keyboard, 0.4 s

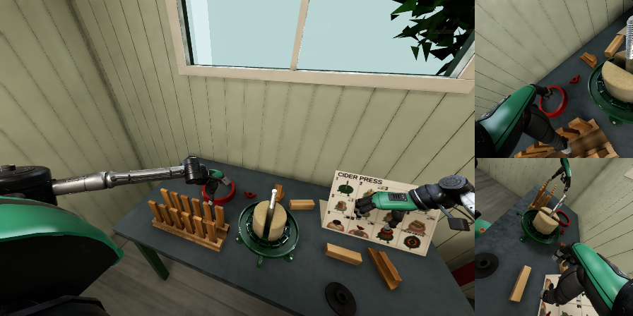R 466 501 324, 0 100 0, -86 0 51, 65, tips 15 6 124, 21 87 126, 4 87 126, -13 87 122, -27 89 109. L -84 503 458, 0 100 1, -34 0 -94, 96, tips 15 12 123, 23 -106 124, 6 -106 125, -10 -40 66, -22 -39 60. Base. Camera 773, 0 58 81, 100 0 0

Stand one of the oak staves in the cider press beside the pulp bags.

R> x1 L> f5 s3
